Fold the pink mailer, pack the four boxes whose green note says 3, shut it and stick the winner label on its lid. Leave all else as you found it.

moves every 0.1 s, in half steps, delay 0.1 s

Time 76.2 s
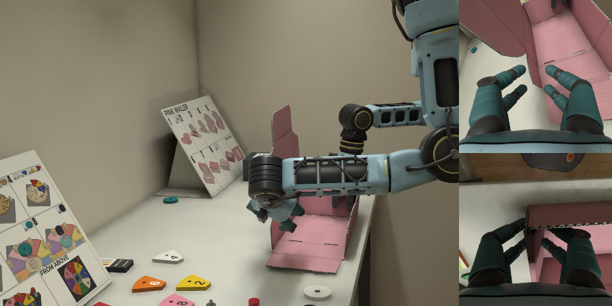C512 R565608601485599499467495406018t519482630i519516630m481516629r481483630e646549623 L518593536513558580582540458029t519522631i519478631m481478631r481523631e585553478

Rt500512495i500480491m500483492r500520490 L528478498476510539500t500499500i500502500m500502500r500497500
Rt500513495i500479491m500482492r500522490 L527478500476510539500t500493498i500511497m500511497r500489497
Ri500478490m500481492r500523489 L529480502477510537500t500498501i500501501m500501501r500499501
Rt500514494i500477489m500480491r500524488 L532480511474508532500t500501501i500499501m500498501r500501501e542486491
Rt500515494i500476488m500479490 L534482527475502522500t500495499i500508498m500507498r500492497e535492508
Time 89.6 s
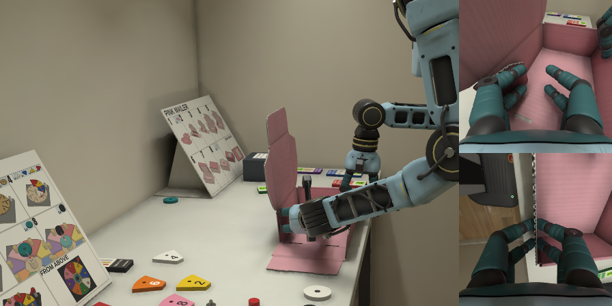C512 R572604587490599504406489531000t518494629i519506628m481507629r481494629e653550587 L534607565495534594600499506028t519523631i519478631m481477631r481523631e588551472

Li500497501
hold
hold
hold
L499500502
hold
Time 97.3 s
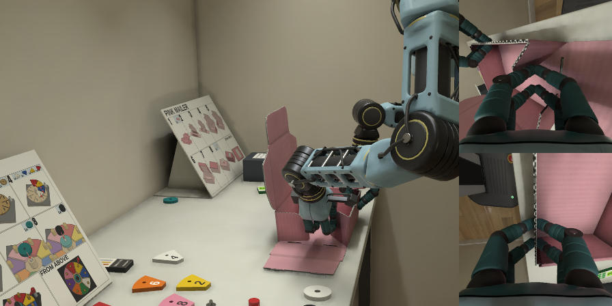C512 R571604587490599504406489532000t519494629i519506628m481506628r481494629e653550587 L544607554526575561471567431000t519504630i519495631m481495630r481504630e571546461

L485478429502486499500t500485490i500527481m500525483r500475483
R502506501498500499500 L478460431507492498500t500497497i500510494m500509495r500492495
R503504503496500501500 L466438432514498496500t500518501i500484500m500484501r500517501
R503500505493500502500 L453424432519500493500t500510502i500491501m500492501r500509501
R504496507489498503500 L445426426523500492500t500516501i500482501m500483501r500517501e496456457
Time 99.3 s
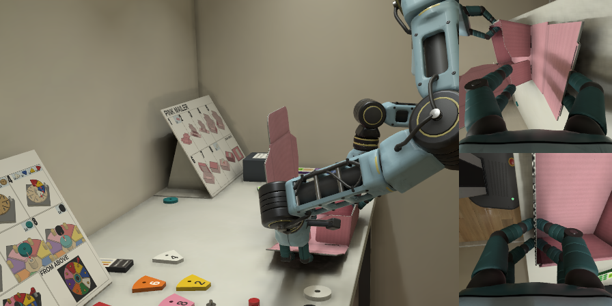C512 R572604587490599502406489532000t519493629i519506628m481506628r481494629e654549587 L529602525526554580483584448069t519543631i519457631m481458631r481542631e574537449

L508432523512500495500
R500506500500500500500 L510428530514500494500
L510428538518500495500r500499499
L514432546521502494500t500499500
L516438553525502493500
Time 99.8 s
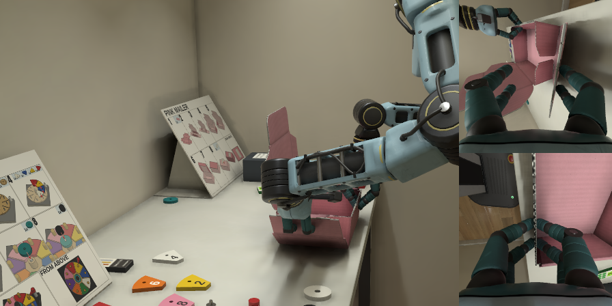C512 R572604587490599504406489532000t519493629i519506628m481506628r481494629e654550587 L531587531527546585486589456070t519543631i519457631m481458631r481543631e576535446

L517446555528500491500
L518456559534500489500
L520464560537500486500t500498500
L519476556537500486500r500499501
L516486544534500489500
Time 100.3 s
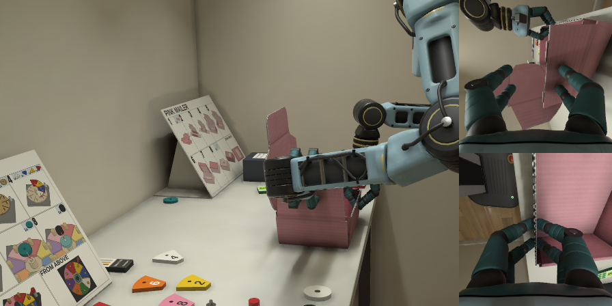C512 R572604587490599504406489532000t519493629i519506628m481506628r481494629e654550587 L535576543531523592494597478069t519543631i519457631m481458631r481543630e578540452

L512494531525500493500
L507498519514500496500
L504500509507500498500t500501500
Rt499517491i501471479m501470478r501531477 Lr500499500
hold
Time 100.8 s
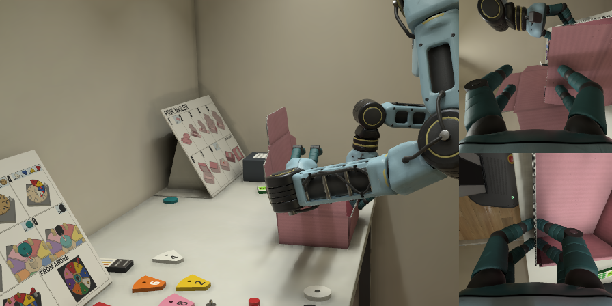C512 R572604587490599504406489532000t519493629i519506628m481506628r481494629e654550587 L537575548531507595498600493068t519542631i519457631m481458631r481543631e580545458

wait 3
L501500502
hold
Lr500499500
hold
hold
L506510493502500499500
L511522484507498498500
L519540476509498496500
L526554474509498496500e510504509
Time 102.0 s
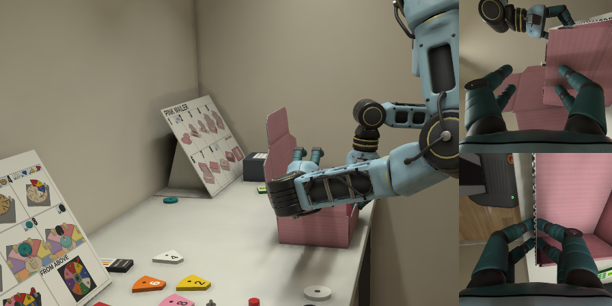C512 R572604587490599504406489532000t518493629i519506628m481506628r481494629e654550587 L538576547531506595499600495069t519542631i519457631m481458631r481542631e581545459

L531564478505500497500
L531566486498500499500r500501500
L526556497486500504500
L520542504477500508500
L516530509468502511500
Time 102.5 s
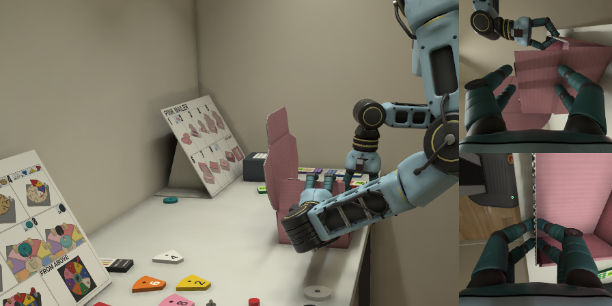C512 R572604587490599504406489532000t518493629i519506628m481506628r481494629e654549587 L543589543530503595500600497068t519542631i519457631m481458631r481541631e583546461

L513524512463500512500
L513522514463500512500
L510518515463500512500t500497500i500504501m500506500r500496500
L508510517463500512500t500500499i500501500m500503500r500501500
L506506516463500512500t500501500r500501500
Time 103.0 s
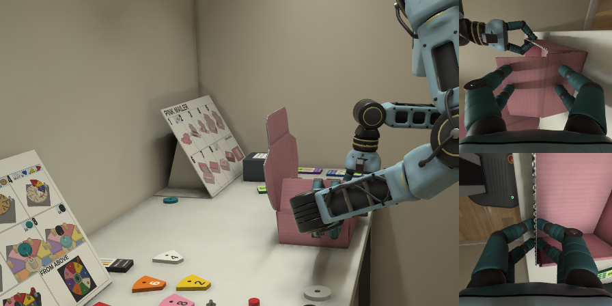C512 R572604587490599504406489532000t518493629i519506628m481506628r481494629e654549587 L546595545529530591492596472069t519542631i519457631m481456631r481542631e584543456

L506502516463500512500
L506504516463500512500i500501500
L506506516463500512500m500502500
L506510516465500513500
L504516516465500513500
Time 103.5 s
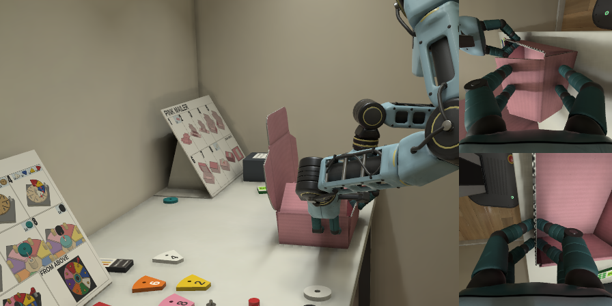C512 R572604587490599504406489532000t518493629i519506628m481506628r481494629e654549587 L548597548526556579484583446070t519543631i519457631m481457631r481543631e580540451

L504522514468500511500i500501500
L505526512468500509500t500495500i500509500m500509500r500492500
L503528511470500510500t500488500i500519499m500518499r500482499
L504526509468500511500t500486499i500522498m500522498r500479498
L502520507466500511500t500495499i500510499m500510499r500491499
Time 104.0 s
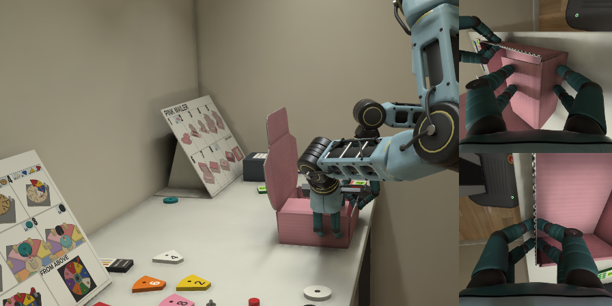C512 R572604587490599504406489532000t518493629i519506628m481506628r481494629e654549587 L548602551520575563477566428059t519538631i519463631m481463631r481537631e577542454

L504516509466500511500t500502500i500498500m500498500r500499500
L504516509464502510500
L502516509463502512500t500503500m500497500r500502500
L501514504463502512500
L499512502463500512500t500501500i500501500m500501500
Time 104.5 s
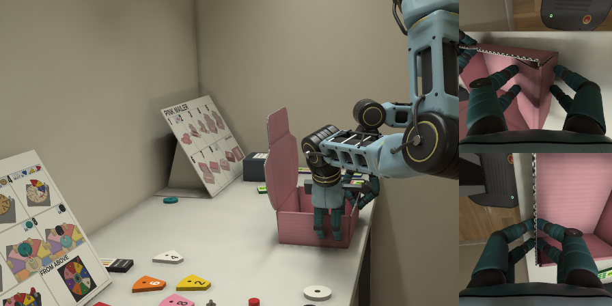C512 R572604587490599504406489532000t518493629i519506628m481506628r481494629e653549587 L549605551513590541472543414053t519536631i519467631m481467631r481533631e575546461

Rt500513494i500477486m500476485r500524484 L500512500463500512500t500493499i500509499m500509499r500492499
Rt500504498i500492496m500491496r500509496 L499510498467500513500
Rt500499500i500501500m500501500r500499500 L499508498471500512500t500493499i500509499m500508499
R500504500t500497500i500503500m500503500r500497500 L499504496480498513500t500494500i500508499m500508499r500494499
R500502500t500499500i500501500m500501500r500500499 L498504493488498511500t500495500i500507499r500494499
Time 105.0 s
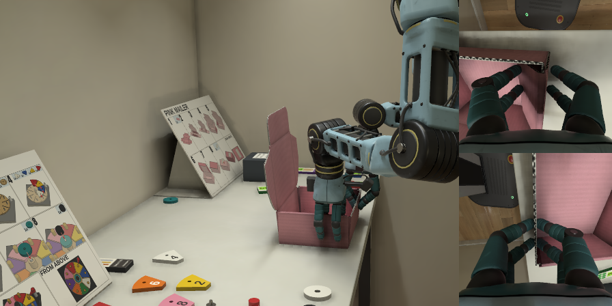C512 R572604587490599503406489532000t518492629i519507629m481508629r481493629e653549587 L548608551504599517470517406041t519529630i519472630m481472630r481527630e573550470

R499498502t500498500i500501500m500501500r500498500 L498502491494500513500t500496500i500507499m500507499
R502490501t500490501i500510501m500510501r500489501 L501502490497500512500t500496500i500508499m500508499r500493499
R506470500t500486502i500515502m500514502r500483502 L502500492499500512500t500495500i500509499m500509499r500491499
R507446498t500494501i500507501m500507501r500492501 L502500492499500512500t500494499i500510498m500509498r500490498
R493422496494500500500i500502501m500502501r500498501 L502500494497500512500t500493499i500510498m500509498r500488498
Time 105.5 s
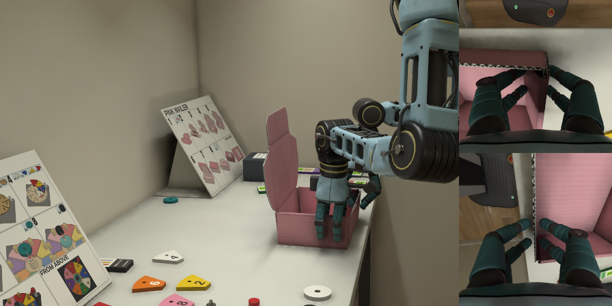C512 R572603587490599503406490532018t518482630i519516630m481516630r481483630e654549587 L548608549495599511469509405028t519523630i519479630m481480629r481522630e573550470

R474416495487498500500t500504500i500497501m500497501r500503501 L500502494497500512500t500492498i500511497m500510498r500487497
R443436496475498501500t500504501i500497501m500497501r500504501 Lt500493498i500512496m500510497r500487496
R415464498464498502500t500504500i500496500m500496500r500506500 Lt500492498i500513496m500512496r500486495
R396488499457498504500t500505500i500495500m500495500e389518501 L502500501499500502500i500513496m500513496r500485495
R390498497455498506500t500506500i500495500m500495500r500506500e391514522 L502500501t500491498i500514495m500514495r500484494
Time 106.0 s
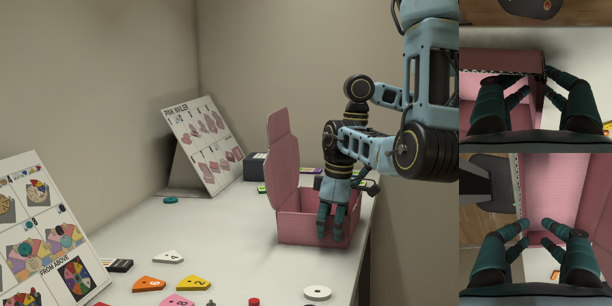C512 R564589586490599491406493532016t518484631i519516631m481516631r481483631e644551584 L548608548488599509469505405017t519517629i519484629m481485629r481517630e574550470

R391504487458498507500i500495500m500495500r500505500e398510541 Lt500491497i500515494m500515494r500483493
R397508468463498506500t500505500i500495500m500495500r500505500e410504545 Lt500490496i500516493m500515493r500482492
R412514439472498504500t500505500i500495500m500495500r500505500e430498534 Lt500490496i500516493m500516493r500481491
R430516413482500505500t500505500i500495500m500495500r500505500e446496522
R447518397491500504500i500495500m500495500r500505500e461494514 Lt500490496i500515493m500516493r500480491
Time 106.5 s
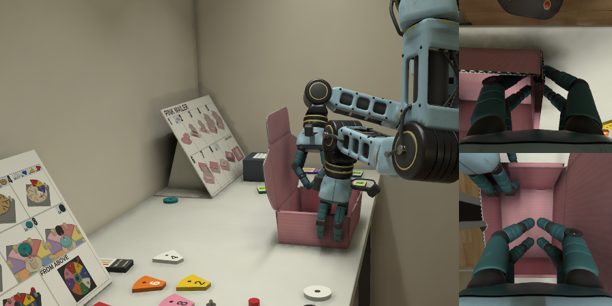C512 R540590580488592462405500531001t518492631i519509631m481509631r481491631e622553591 L548609548488599509469505405011t519515629i519488628m481488628r481514629e574550470

R461518397t500504498i500494498m500494498r500506498e466494517 Lt500488496i500517493m500518492r500478490
R475514420t501513494i500482491m500482491r500518491e472496517 Lt500489496i500516493m500518492r500480490
R486510448t501521487i500470480m500471480r500529480e483498514 Lt500488496i500518492m500520490r500479489
R495504474t500525484i500464473m500465473r500535473e493500508 Lt500488495i500519490m500521489r500478488
Rt500524484i500464473 Lt500487494i500520489m500522488r500477487
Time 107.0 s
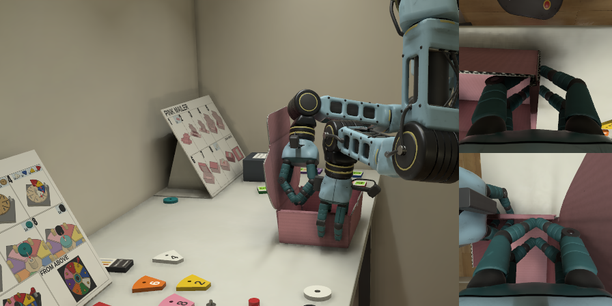C512 R531593561487590459405501531000t519496631i519506631m481505631r481495631e614552594 L548609548488599509469505405004t519511628i519491628m481491628r481510628e574550470

Lt500486493i500521488m500523487r500476486
Li500522487m500524486r500475485
Lt500485493m500525485r500474484
Lt500484492i500524486m500526484r500473483
Li500525485m500526483r500472482
R504500501 Lt500483491i500526484m500527482r500471481
R503500503 L502498499
hold
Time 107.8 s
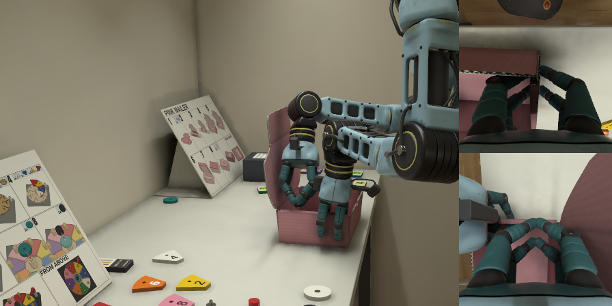C512 R531594560487590458405500531000t519497630i519506631m481505630r481495630e614552594 L548609548488599509469505405003t519511628i519492628m481491628r481510628e574550470

hold
hold
R502504501500502500500
R503510503500504500500
R503518503500506500500
R505522504500506500500
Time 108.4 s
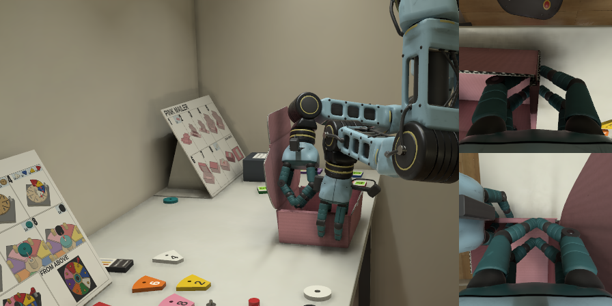C512 R531595561486590459405500532000t519497630i519506631m481505630r481495630e614552595 L548608548488599509469505405003t519511628i519492628m481491628r481510628e574550469

R503522503
R504522501
R502520501
R504524499
hold
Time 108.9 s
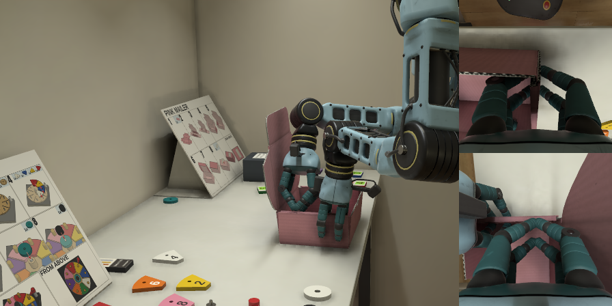C512 R531598561485589458406500534000t519496630i519505630m481505630r481495630e615552595 L548609548488599509469504405003t519511628i519492628m481491628r481510628e574550469

Lt500484492i500525485m500527483r500472482
Lt500486493i500523486m500525484r500474483
Lt500490495i500517491m500519490r500480489
Lt500496498i500506497m500507497r500493497
Lt500501500i500499500m500499500r500501500
R502520499 Lt500503500i500497500m500497500r500503500
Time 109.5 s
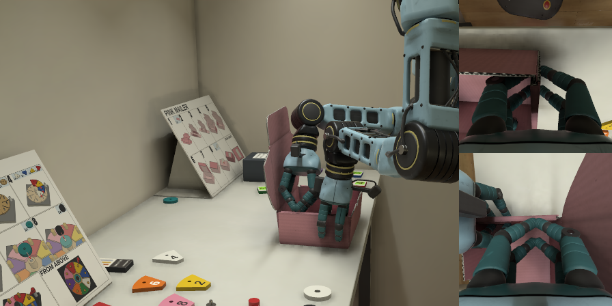C512 R532598561484589457406500534000t519496630i519505630m481505630r481495630e616552595 L548609548488599509469505405004t519511628i519491629m481490629r481511629e574550469

Lt500504500i500495500m500495500r500504500
Lt500509501i500489501m500489501r500509501
Lt500510502i500489502m500490502r500510501
Lt500506502m500492502r500507502
Li500495501
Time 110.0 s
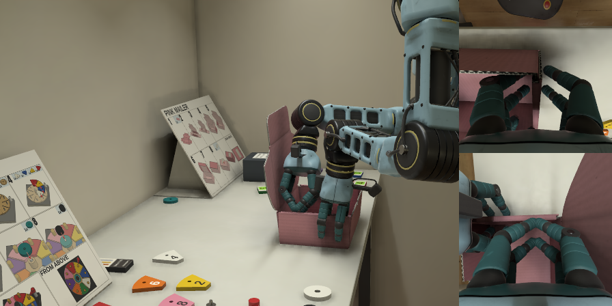C512 R532598561484589457406499535000t519496630i519505630m481505630r481495630e616552595 L548608548488599509469505405024t519521629i519481630m481481630r481520630e574550469

R502516501 Lt500501501m500497501
R502510501 Lr500501500
R500496500
R500480500
R499470498
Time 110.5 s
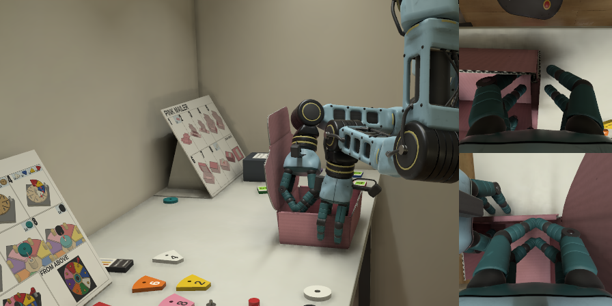C512 R532598561485589458406500535000t519496630i519505630m481505630r481495630e616553595 L548608548488599509469505405031t519524631i519477631m481477631r481524631e574550469

R502468499
R504478499
hold
hold
hold
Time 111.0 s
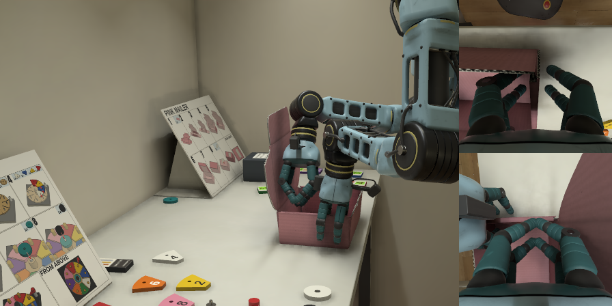C512 R532593561485590459406500535000t519497630i519506631m481505630r481495630e615552594 L548608548488599509469505405032t519524631i519477631m481476631r481524631e574550469

hold
R511496520
R521490542
R533484574 L502494501
R539478595502498501500i500465474m500466474r500534474 L502486501
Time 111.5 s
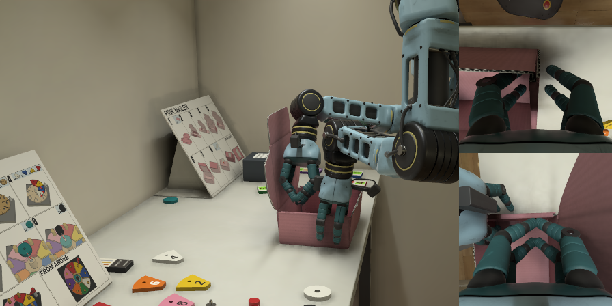C512 R533593564485590459406500535000t519497630i519506631m481505630r481495630e616553596 L548608548488599509469505405032t519524631i519477631m481476631r481524631e574550469

R546478607504492501500t500517490i500473482m500474482r500526482 L502456501
R548480606506482502500t500503497i500491494m500492494r500508494 L502424501t500502500i500498501m500498500r500502500
R546484593507472504500t500491501i500506500m500507500r500493500 L496398493
R542486577509464505500t500492501m500507501r500493501 L487390480498498499500t500504500i500495500m500495500r500504500
R538488563511458505500t500490501i500510501m500510501r500490501 L467400457497496497500i500496500e483492487
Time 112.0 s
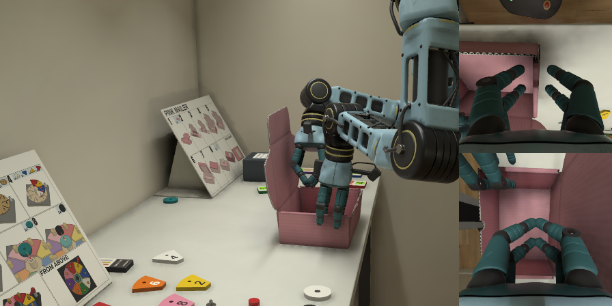C512 R542588585487591460404498526000t519494630i519507630m481506630r481493630e624554607 L548597548488599509469505405034t519526631i519475631m481475631r481525631e573549469

R534490554513456506500i500507501 L447416439495496494500t500505500i500494500m500494500r500505500
R534492549513456506500t500493500i500508500m500508500r500492500 L431434423495494494500m500496500r500504500
R534492547513458504500t500495500i500506500m500506500r500494500 L422442417493494494500t500505500i500495500m500495500r500506500
R536492548512458503500t500494500i500506500m500506500r500494500 L420446416493494494500i500496500e458468459
R536492548511456505500t500495500i500506500m500506500r500494500 L422444419493494494500t500505500i500494500m500495500r500506500e438452449
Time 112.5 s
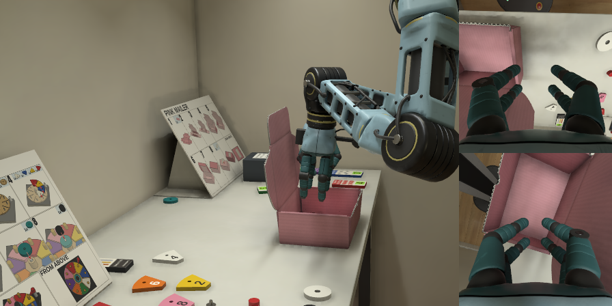C512 R549586598494594466400492494021t519481631i519518631m481518631r481482631e627552619 L536579535491599507472504404047t519532631i519469631m481469631r481531631e568546463

R536492548511456505500t500495500i500505500m500506500r500495500e517480555 L422446419493492494500m500496500e423430434
R536492548513456506500t500495500i500506500m500506500r500494500e519472564 L420446416493492494500t500505500i500495500m500494500r500505500e420408425
R536492548513458506500t500495500i500505500m500505500r500495500e521470562 L421446412494492492500t500504500i500495500m500495500r500505500e429390423
R536492548511458505500t500495500i500506500m500505500r500494500 L421446412494494492500t500503500e442382429
R535492550511458505500t500496500m500505500 L433450424495494494500i500498500r500502500e461404447
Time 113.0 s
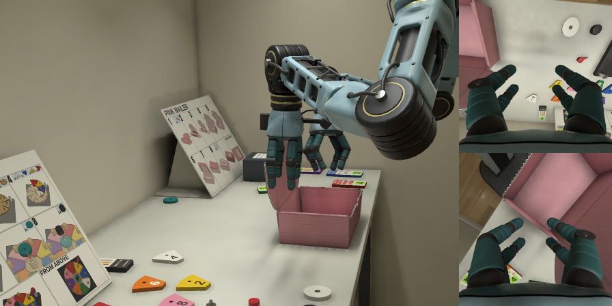C512 R557585608500596474408490462037t519473631i519526631m481526631r481474631e632547631 L519568517496600502477501403060t519538631i519462631m481462631r481538631e554530448

R537492550511458505500t500495500i500506500m500506500r500495500 L445460440497494497500e475426466
R540492557513458506500t500495500r500495500 L465474463e487456482
R543490567511458505500t500495500i500505500m500505500r500494500 L483486480498498499500e492476491
R546488584511460505500i500504500r500496500 L496494493
R551486598509464505500t500496500i500505500m500504500r500496500
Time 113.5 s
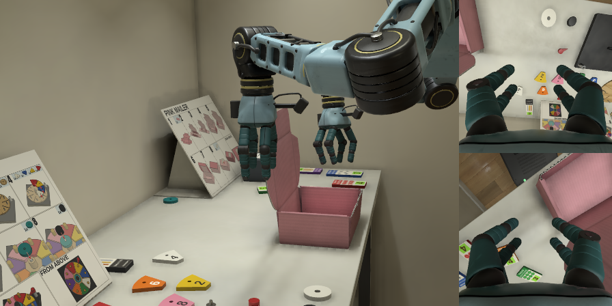C512 R565583620503598483426490434051t519466631i519533631m481533631r481466631e639540641 L507560505499600500481500402063t519540631i519460631m481460631r481540631e548515440

R553486609510468503500m500503500 L502498499
R554486616510472503500t500496500i500504500m500504500r500496500
R553484618508476502500
R551484619508478502500t500497500i500504500m500504500r500496500e549434531
R549484618508478502500e543438525
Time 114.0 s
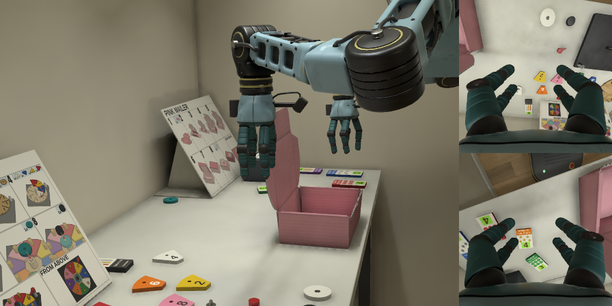C512 R575580644503599490444493417062t519461631i519539631m481538631r481462631e651526652 L507560504499600500481500402063t519540631i519460631m481460631r481540631e548514440

R545486617508478502500t500497500i500504500m500504500r500496500
R545486617508476502500t500497500
R547486618508476502500t500495500i500505500m500505500r500495500
R547486616508478502500
R546486613508478502500
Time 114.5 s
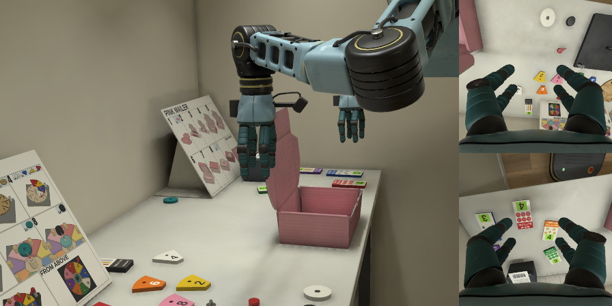C512 R585577670502600495460496409071t519456631i519543631m481543631r481457631e659513656 L507560504499600500481500402063t519540631i519460631m481460631r481540631e548514440

R543486608508480502500i500501500
R542486600508480502500
R533490572506486502500
R523496544504492501500
R511498518
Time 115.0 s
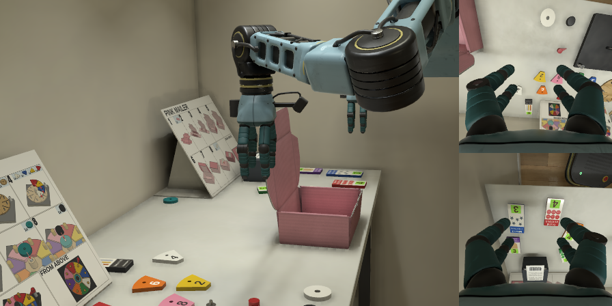C512 R594574693500600499474499403076t519454631i519546631m481545631r481454631e661508658 L507560504499600500481500402063t519540631i519460631m481460631r481540631e548514440

hold
hold
hold
hold
hold
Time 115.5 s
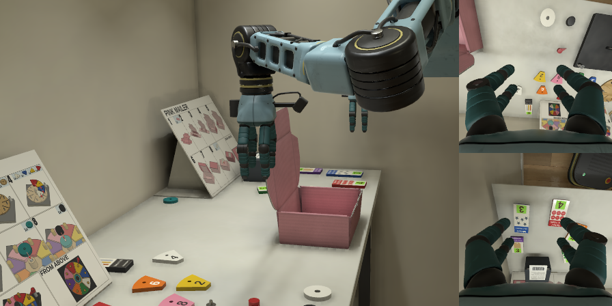C512 R595574696500600500475499403076t519454631i519546631m481545631r481454631e661508658 L507560504499600500481499402063t519540631i519460631m481460631r481540631e548514440

hold
R501498496 L501500496
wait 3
B501500500
B508500496
B520500488
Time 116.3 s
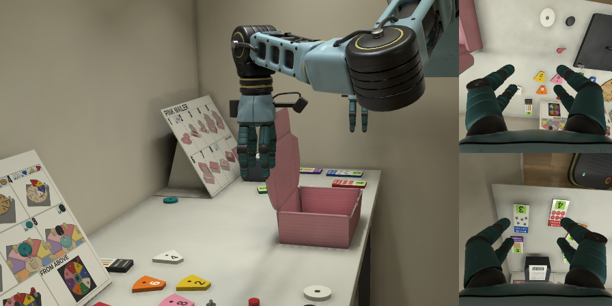C512 R595574695500600500475500403076t519454631i519546631m481545631r481454631e661508658 L507560504499600500481499402063t519540631i519460631m481460631r481540631e548514440

B533500480
B543500475
B547500474
B545499475
B537499479
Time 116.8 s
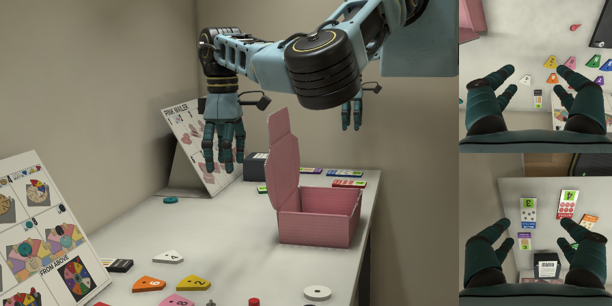C512 R590574705500600500469500405076t519454631i519546631m481545631r481454631e654508663 L489560520499600500474500403063t519540631i519460631m481460631r481540631e525514453

B525500485
hold
R511496491502500501500
hold
hold
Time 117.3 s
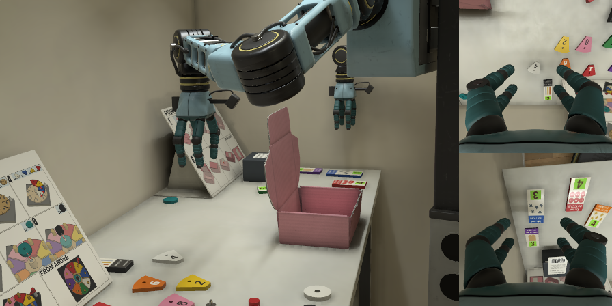C512 R588574711500600500464500407076t519454631i519546631m481545631r481454631e650508665 L478560532499600500470499405063t519540631i519460631m481460631r481540631e512514462

hold
hold
hold
hold
hold
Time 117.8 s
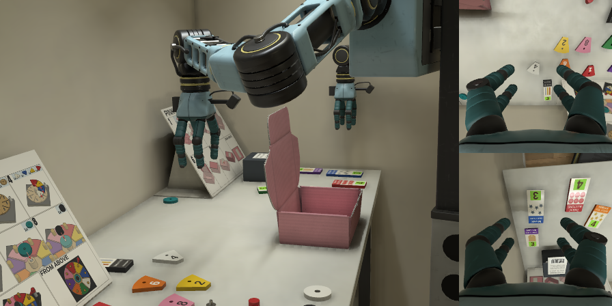C512 R588574711500600500464500407076t519454631i519546631m481545631r481454631e650508666 L478560532499600500470499405063t519540631i519460631m481460631r481540631e512514463

hold
hold
hold
R501502498 L501504498
R502514499e500516500 L502514499e500516500
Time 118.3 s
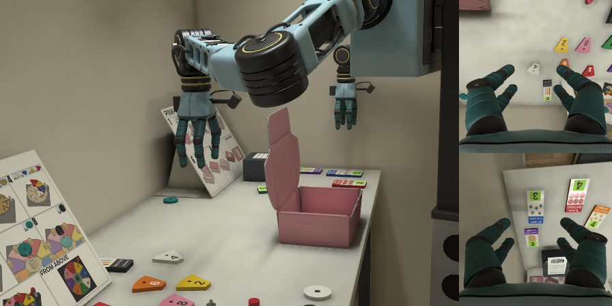C512 R588574711500600500464500407076t519454631i519546631m481545631r481454631e650508666 L478560531499600500470499405063t519540631i519460631m481460631r481540631e512514463

R503532497e500534500 L503532497e500534500
R501550498e500550500 L503550497e500550500
R501562498e498556501 L501562498e502556501
R500562500e498554501 L501562498e502556501
R501556498e500552500 L501558498e500554500
